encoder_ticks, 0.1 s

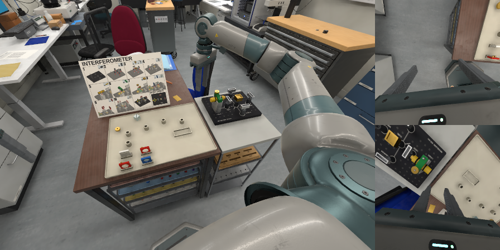R joints 82 55 -68 89 -95 105 15, 639 -424 923, 0 0 -100, -30 96 0, 40. L joints 84 55 -71 110 92 -104 54, 561 330 937, 0 0 -100, -1 -100 0, 128. Torso joints 613. Camera 124 -40 1337, 58 -34 -74, -50 -86 0
2979,2669,1270,3055,963,3239,2220,40,3009,2678,1237,3295,3090,862,2657,128,613

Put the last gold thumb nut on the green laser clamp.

2998,2642,1240,3061,975,3228,2133,40,3009,2678,1237,3295,3090,862,2657,128,614
